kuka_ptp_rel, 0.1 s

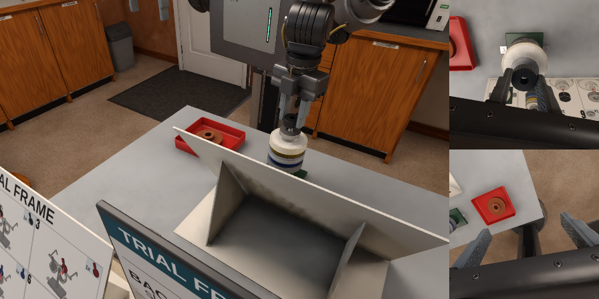R joints 157 2 -134 98 -39 61 -173, 455 -78 370, 0 0 -100, 0 -100 0, 110. L joints -33 137 40 133 -60 25 163, 392 327 193, 0 0 -100, 10 99 0, 37. Torso joints 708. Camera 921 571 553, -59 -50 -63, -65 76 1

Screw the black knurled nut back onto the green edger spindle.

R: PTP_REL {A1 -0.03, A2 -0.03, A3 -0.02, A4 -0.05, A5 0.00, A6 0.02, A7 -0.02}
L: PTP_REL {A1 -0.07, A2 -0.06, A3 -0.14, A4 -0.26, A5 -0.06, A6 -0.02, A7 -0.35}
L: GRIP(1.2)
